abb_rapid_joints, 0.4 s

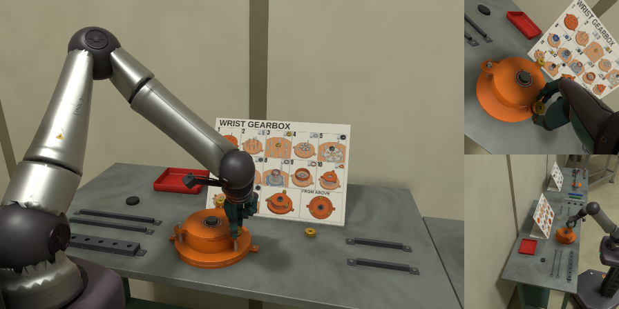R joints -5 46 -60 116 -86 -64 58, 439 -213 88, 0 -1 -100, 98 22 -1, 31, tips 15 24 125, 24 69 125, 6 70 126, -10 40 65, -22 38 59. Torso joints 717. Base. Camera -298 -445 586, 89 29 -36, 30 -95 -1
MoveAbsJ [-4.9,45.7,-60.1,116.2,-85.6,-63.5,58.3], vmax, fine, tool0;
g_MoveTo 31.0;
Set_thumb [15.3,23.6,124.7];
Set_index [24.2,69.3,125.1];
Set_middle [5.9,70.1,125.5];
Set_ring [-10.1,40.4,64.9];
Set_little [-21.6,38.5,59.2];
Set_torso [716.5];
Set_base [0.0,0.0,0.0];

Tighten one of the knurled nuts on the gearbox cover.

MoveAbsJ [7.5,53.7,-52.2,92.9,-112.6,-90.6,26.8], vmax, fine, tool0;
g_MoveTo 30.9;
Set_thumb [15.1,24.3,124.6];
Set_middle [5.9,70.2,125.5];
Set_ring [-9.6,40.5,65.5];
Set_little [-21.4,38.6,59.6];
Set_base [0.1,0.1,0.0];
